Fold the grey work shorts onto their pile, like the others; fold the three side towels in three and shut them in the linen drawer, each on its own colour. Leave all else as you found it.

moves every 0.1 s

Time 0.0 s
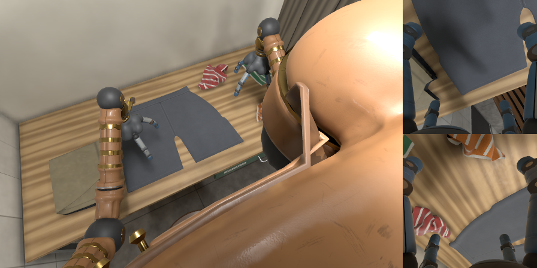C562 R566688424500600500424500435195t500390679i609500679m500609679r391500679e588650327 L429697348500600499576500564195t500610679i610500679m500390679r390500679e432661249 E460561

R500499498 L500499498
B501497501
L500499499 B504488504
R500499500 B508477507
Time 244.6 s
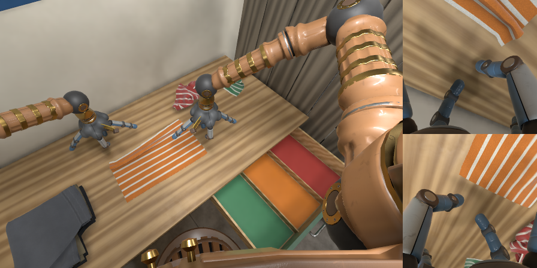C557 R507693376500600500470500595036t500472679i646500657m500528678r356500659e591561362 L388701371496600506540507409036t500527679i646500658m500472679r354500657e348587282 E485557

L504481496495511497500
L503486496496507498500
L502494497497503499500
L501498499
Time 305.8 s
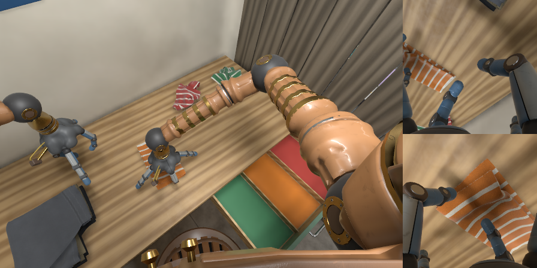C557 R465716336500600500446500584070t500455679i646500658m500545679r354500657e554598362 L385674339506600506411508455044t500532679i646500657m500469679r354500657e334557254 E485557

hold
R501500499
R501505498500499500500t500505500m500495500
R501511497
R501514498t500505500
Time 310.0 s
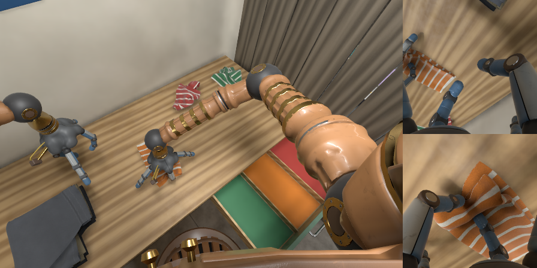C557 R461724340500600499445501584028t500475679i646500658m500522678r354500658e551604360 L385674339506600506411508455044t500532679i646500657m500469679r354500657e334557255 E485557

R499502504t500505500m500498501
Rt500505500m500498501
R501501501t500504500m500498501
Rt500504500m500498501
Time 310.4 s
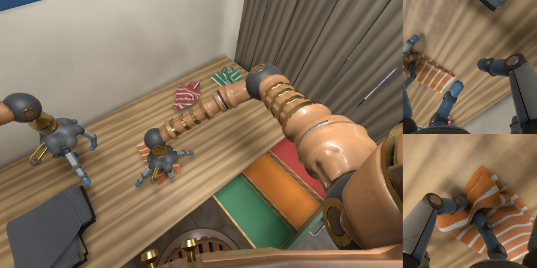C557 R461724341500600499445501584018t500480679i646500658m500518678r354500658e551604360 L385674339506600506411508455044t500532679i646500657m500469679r354500657e334557255 E485557

R501502500t500504500m500497501
Rt500504500m500497501
Rt500504500m500497501
Rt500504500m500497501
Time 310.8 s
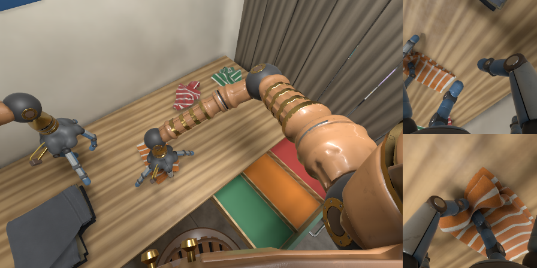C557 R461724341500600500445500584010t500485679i646500658m500515678r354500658e551604360 L385674339506600506411508455044t500532679i646500657m500469679r354500657e334557255 E485557

R502502499t500505500m500502500
Rt500505500
Rt500506500m500502500
Rt500502498m500497499
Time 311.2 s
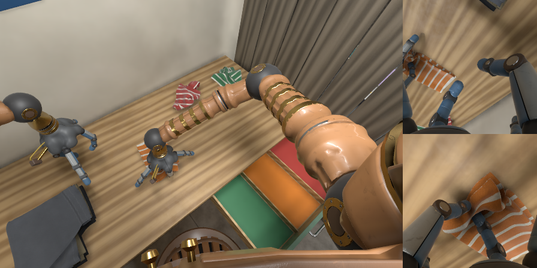C557 R461724340500600499445500584007t500490679i646500658m500517678r354500658e551604360 L385674339506600506411508455044t500532679i646500657m500469679r354500657e334557255 E485557

Rt500504497i496500504m500491497r505500504
Rt500506496i492500506m500487495r508500506
R501499501t500509495i492500506m500486493r508500506
R500495502i492500506m500487493r508500506
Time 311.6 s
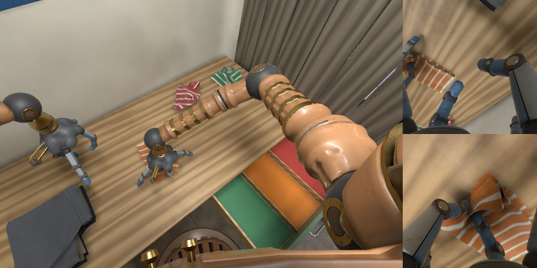C557 R461724341500600499445500584002t500490679i638500664m500512677r362500664e551604360 L385674339507600506411508455044t500532679i646500657m500469679r354500657e334557255 E485557

R499489504i492500506r508500506
R498483504i492500505m500488493r508500505
R498481504t500510494i492500505r508500505
R497480504i492500505r508500505e497488504
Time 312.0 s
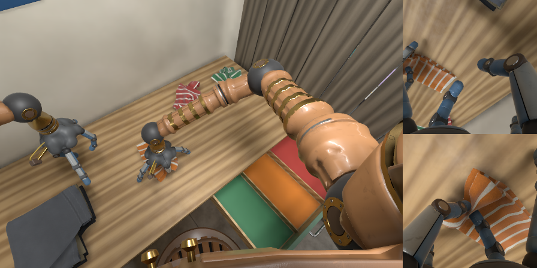C557 R459717343500600499445500584002t500490678i628500670m500511677r372500670e551601361 L385674339506600506411508455044t500532679i646500657m500469679r354500657e334557254 E485557

R498483504i492500505r508500505e496488504
R498487503i491500505r509500504
R499492502r509500504
Ri495500502
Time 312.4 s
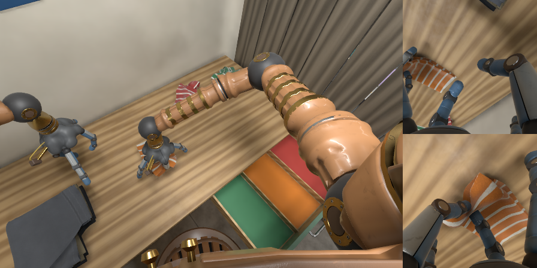C557 R458712344500600500445500584002t500490678i619500676m500511677r383500676e551597362 L385674339507600506411508455044t500532679i646500657m500469679r354500657e334557254 E485557

Ri496500501
Ri497500501
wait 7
R499493503
R496487507
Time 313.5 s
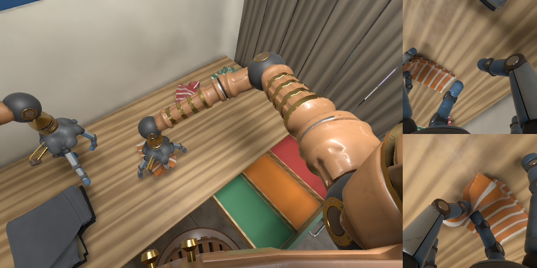C557 R458711345500600499445500584002t500490678i615500677m500511677r384500676e551596363 L385674339506600506411508455044t500532679i646500657m500469679r354500657e334557254 E485557

R494481510
R493476512
R493473513e495484504
R493473513e494483504
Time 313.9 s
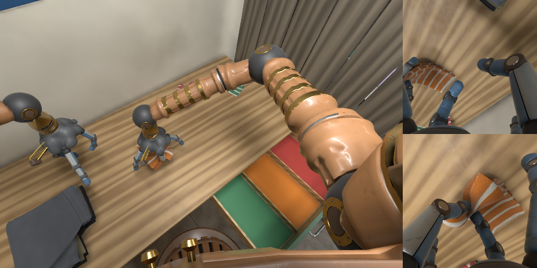C557 R454701350500600499445500584002t500490678i615500677m500511677r384500676e550590364 L385674339507600506411508455044t500532679i646500657m500469679r354500657e334557254 E485557

R493473512e495485503
R494473511e496486502
R496473511e497486502
R497473511e498486503
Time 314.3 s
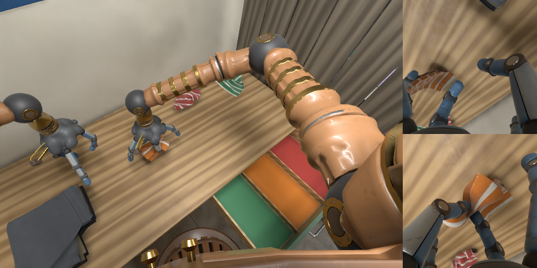C557 R451690356500600500445500584002t500490678i615500677m500511677r384500676e549584365 L385674339507600506411508455044t500532679i646500657m500469679r354500657e334557254 E485557

R498473512e499486503
R498471513
R499470512
R503471511
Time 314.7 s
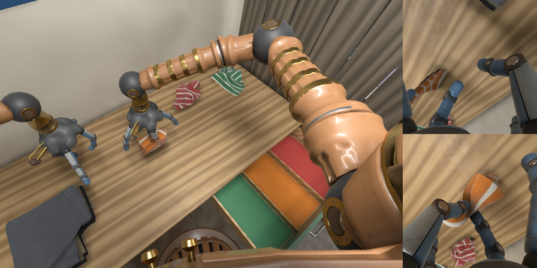C557 R450676362500600499445500584002t500490678i615500677m500511677r384500676e550576367 L385673339506600506411508455044t500532679i646500657m500469679r354500657e334556254 E485557

R507472511e506484502
R512473510500499500500e510482502
R518477509500498500500
R523482508
